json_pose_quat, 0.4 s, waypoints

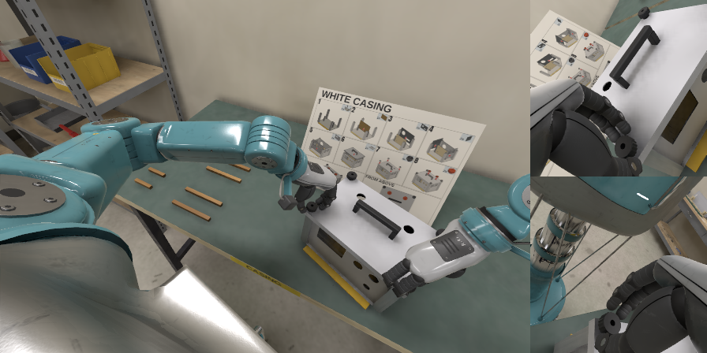R 381 -54 1010, 0 1 -100, -77 64 0, 28, tips 15 26 124, 24 68 125, 7 68 126. L 421 167 1009, -1 0 -100, -87 50 1, 28, tips 15 -25 124, 23 -69 126, 6 -69 125. Base. Head 39 47. Camera 106 50 1442, 54 43 -73, 63 -78 0
{"right": {"position": [0.381, -0.054, 1.010], "rotation": [0.002, -0.425, 0.905, 0.003], "gripper": 0.028, "thumb": [0.015, 0.026, 0.124], "index": [0.024, 0.068, 0.125], "middle": [0.007, 0.068, 0.126]}, "left": {"position": [0.421, 0.167, 1.009], "rotation": [0.003, 0.501, -0.865, -0.002], "gripper": 0.028, "thumb": [0.015, -0.025, 0.124], "index": [0.023, -0.069, 0.126], "middle": [0.006, -0.069, 0.125]}, "base": [0.000, 0.000, 0.000], "head": [0.677, 0.812]}

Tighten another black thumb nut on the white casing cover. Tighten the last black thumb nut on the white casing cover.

{"right": {"rotation": [0.002, -0.699, 0.715, 0.001], "gripper": 0.020, "thumb": [0.015, 0.029, 0.123], "index": [0.024, 0.064, 0.125], "middle": [0.007, 0.063, 0.125]}, "left": {"position": [0.423, 0.167, 1.011], "rotation": [0.001, 0.760, -0.650, 0.001], "gripper": 0.019, "thumb": [0.016, -0.030, 0.124], "index": [0.024, -0.064, 0.125], "middle": [0.006, -0.065, 0.125]}, "head": [0.676, 0.812]}
